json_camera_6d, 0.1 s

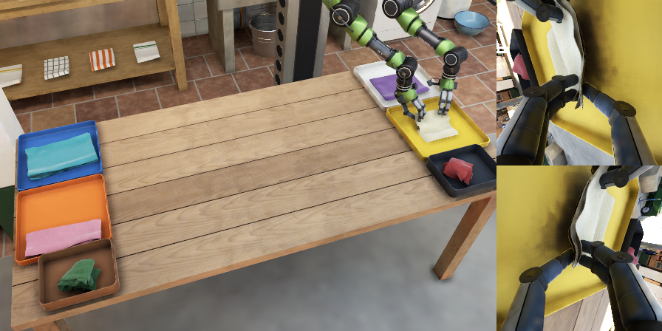R 735 -207 1997, 55 81 20, 53 -15 -84, 0, tips 0 -11 145, 12 6 147, -12 5 147. L 847 -237 2021, -15 99 4, 15 -2 99, 1, tips 0 9 146, 12 -9 148, -12 -8 147. Base. Camera 1393, 0 -67 -74
{"right": {"position": [0.735, -0.207, 1.997], "rotation": [0.648, -0.568, 0.508, 0.526, -0.149, -0.838], "gripper": 0.000, "thumb": [0.000, -0.011, 0.145], "index": [0.012, 0.006, 0.147], "middle": [-0.012, 0.005, 0.147]}, "left": {"position": [0.847, -0.237, 2.021], "rotation": [-0.977, -0.157, 0.146, 0.151, -0.021, 0.988], "gripper": 0.001, "thumb": [0.000, 0.009, 0.146], "index": [0.012, -0.009, 0.148], "middle": [-0.012, -0.008, 0.147]}, "base": [0.000, 0.000, 0.000]}

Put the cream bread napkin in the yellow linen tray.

{"right": {"position": [0.733, -0.205, 2.009], "rotation": [0.647, -0.570, 0.506, 0.541, -0.124, -0.832], "gripper": 0.000, "thumb": [0.000, -0.004, 0.143], "index": [0.012, -0.001, 0.144], "middle": [-0.012, -0.001, 0.144]}, "left": {"position": [0.846, -0.235, 2.033], "rotation": [-0.978, -0.154, 0.144, 0.154, -0.053, 0.987], "gripper": 0.000, "thumb": [0.000, -0.001, 0.142], "index": [0.012, 0.000, 0.144], "middle": [-0.012, 0.000, 0.144]}, "base": [0.000, 0.000, 0.000]}
